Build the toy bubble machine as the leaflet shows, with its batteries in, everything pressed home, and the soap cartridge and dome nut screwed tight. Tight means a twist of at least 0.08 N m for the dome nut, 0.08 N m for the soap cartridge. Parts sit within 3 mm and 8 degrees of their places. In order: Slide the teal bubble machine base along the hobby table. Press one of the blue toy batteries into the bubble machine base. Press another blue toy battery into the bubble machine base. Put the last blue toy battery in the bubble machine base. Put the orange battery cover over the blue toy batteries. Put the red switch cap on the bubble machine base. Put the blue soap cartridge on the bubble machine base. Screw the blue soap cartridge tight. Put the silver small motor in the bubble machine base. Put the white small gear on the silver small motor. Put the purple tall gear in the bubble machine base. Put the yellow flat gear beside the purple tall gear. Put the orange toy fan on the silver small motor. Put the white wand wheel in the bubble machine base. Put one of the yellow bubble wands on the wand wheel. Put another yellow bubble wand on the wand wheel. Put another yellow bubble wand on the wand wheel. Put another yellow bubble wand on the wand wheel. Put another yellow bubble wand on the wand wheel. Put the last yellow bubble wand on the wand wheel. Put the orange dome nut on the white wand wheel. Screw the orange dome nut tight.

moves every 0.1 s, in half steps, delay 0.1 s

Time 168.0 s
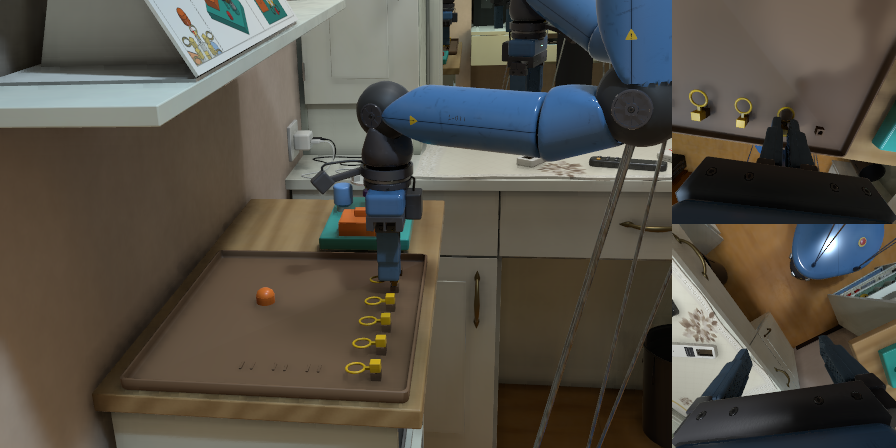C521 R584589632500600500452500412094e619551563 L511617505500600500515500599011e578550462

L497460546500464500500
L494456574500440500500
L493454596501420502500
L494460610500412500500
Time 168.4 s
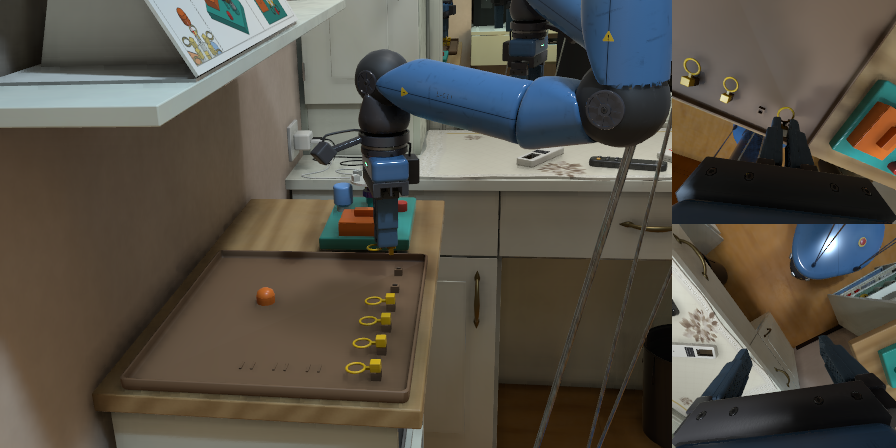C521 R584589632500600500452500412094e619551563 L510608518499600500480500598011e573551465

L494466616500410500500
L491464620500412500500
L490464618500416500500
L491466613498420501500
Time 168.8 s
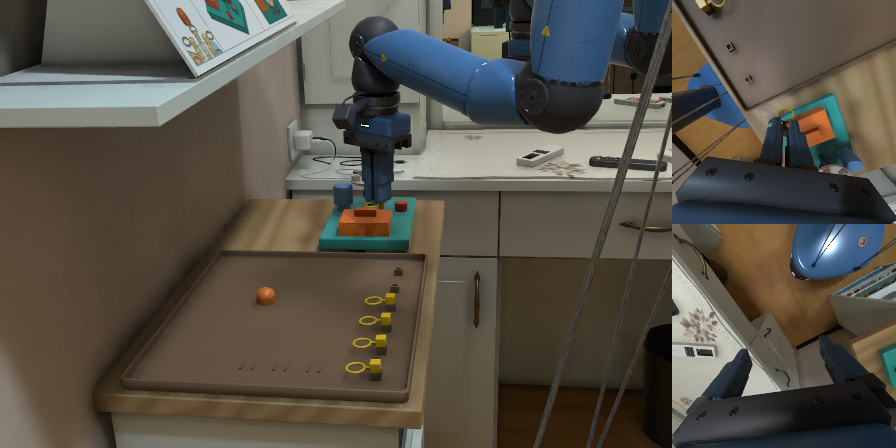C521 R584589632500600500452500412094e619551563 L509600543499600498424500565011e560550479

L493470606498428501500
L494476585500444500500
L493484564502460499500
L495498535503478501500
